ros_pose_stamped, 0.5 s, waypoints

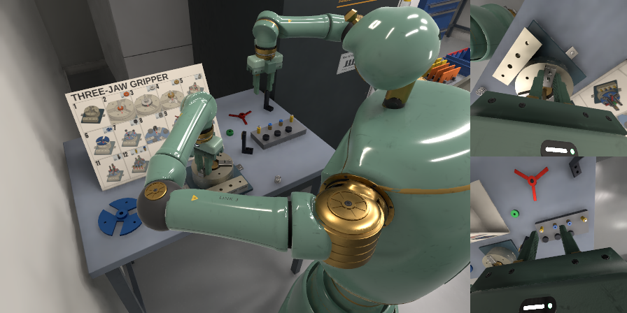R 520 -258 173, 0 0 -100, -48 -88 0, 43. L 504 101 78, 0 1 -100, 100 7 0, 19. Base. Camera 77 567 685, 42 -62 -67, -83 -56 0
right_pose: {position: {x: 0.5199, y: -0.2583, z: 0.1728}, orientation: {x: -0.969, y: 0.249, z: 0.001, w: 0.001}}
right_gripper: {position: 0.0427}
left_pose: {position: {x: 0.5043, y: 0.1015, z: 0.0781}, orientation: {x: -0.683, y: -0.731, z: -0.001, w: 0.004}}
left_gripper: {position: 0.0193}
base: {forward: 0.0000, left: 0.0000, turn_left: 0.000}

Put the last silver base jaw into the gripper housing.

right_pose: {position: {x: 0.5196, y: -0.2585, z: 0.1729}, orientation: {x: -0.969, y: 0.249, z: 0.001, w: 0.001}}
left_pose: {position: {x: 0.5039, y: 0.1015, z: 0.0758}, orientation: {x: -0.683, y: -0.731, z: -0.002, w: 0.003}}
left_gripper: {position: 0.0413}
base: {forward: 0.0000, left: -0.0001, turn_left: 0.000}
